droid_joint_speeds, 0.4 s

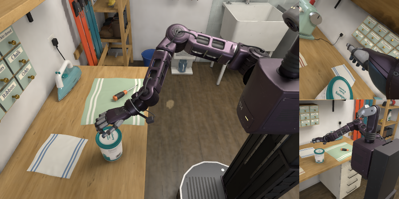R joints 104 18 -121 96 24 -41 101, 610 57 216, 38 19 -91, 83 36 42, 0, tips 54 81 67, 20 68 89, 4 71 93, -11 66 89, -26 58 77. Torso joints 679. Camera 453 463 786, 2 -72 -69, -100 -3 0

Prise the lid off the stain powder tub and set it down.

[-0.66, 0.01, 0.28, -0.77, -0.89, 0.59, 0.08, 1.00, 0.000, 0.000, 0.000, 0.000, 0.000, 0.000, 0.000, 0.000, 0.000, 0.000, 0.000, 0.000, 0.000, 0.000, 0.000, 0.001]
